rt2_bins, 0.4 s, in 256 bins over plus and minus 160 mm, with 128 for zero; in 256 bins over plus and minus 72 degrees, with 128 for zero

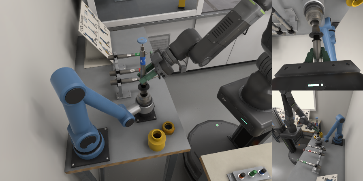R 548 -186 255, 81 -12 -57, 16 99 1, 26. Camera 728 299 758, -20 -64 -75, -93 36 -6

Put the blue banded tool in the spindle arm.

0 127 127 120 127 128 128 255
